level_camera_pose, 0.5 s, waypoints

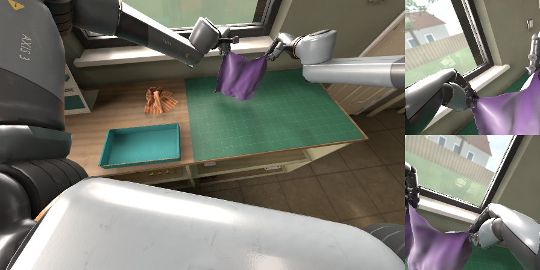R 282 335 583, -24 88 41, 16 -38 91, 0, tips 13 43 122, 24 49 124, 6 46 124, -12 44 119. L 108 332 616, 37 88 30, -15 37 -92, 0, tips 13 -43 124, 24 -49 125, 6 -52 125, -13 -47 121. Base. Head 10 60. Camera 1420, 0 87 50, 100 0 0
R570584396476588541516462591000t500500500i500500500m500500500r500500500 L527583404537588530485537408000t500500500i500500500m500500500r500500500 B500500500 E500500

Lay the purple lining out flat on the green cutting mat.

R565619363480586548515455588000t507525488i498483493m500493496 L521618371534586538486545412000t508470486i498517492m500510495 E499500
